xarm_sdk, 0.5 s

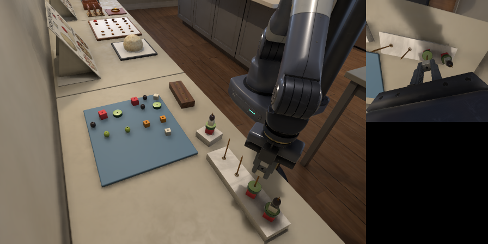R 371 342 135, 0 0 -100, -48 88 0, 20. Base. Camera 714 554 590, -35 -66 -66, -90 43 5
arm.set_servo_cartesian([370.5, 341.9, 135.0, -179.8, -0.2, -151.5])
arm.set_gripper_position(151)
base.move(0.0, 0.0, 0.0)

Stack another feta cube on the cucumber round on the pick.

arm.set_servo_cartesian([370.0, 342.0, 129.5, -179.8, -0.1, -151.5])
arm.set_gripper_position(130)
